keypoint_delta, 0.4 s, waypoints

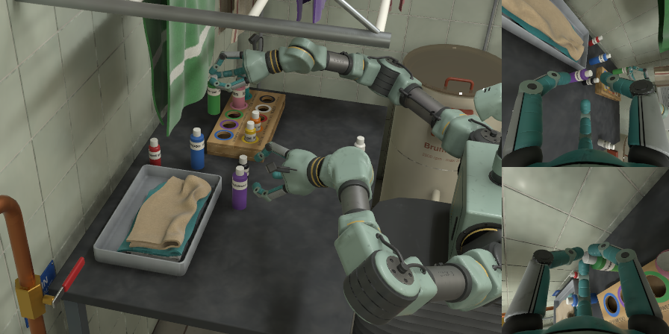R -73 867 1652, -94 32 10, 32 95 -6, 13, tips 0 -11 142, 14 5 144, -16 6 144. L 54 860 1204, -64 47 61, -34 -88 32, 52, tips 0 34 147, 29 -17 146, -30 -17 146. Base. Camera 1027, 2 57 82, 100 -3 0

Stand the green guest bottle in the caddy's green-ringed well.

R519500497504513509496489510t500500500i491498496m509498496 L500500500498496502501504499t500500500i500500500m500500500 B500500500
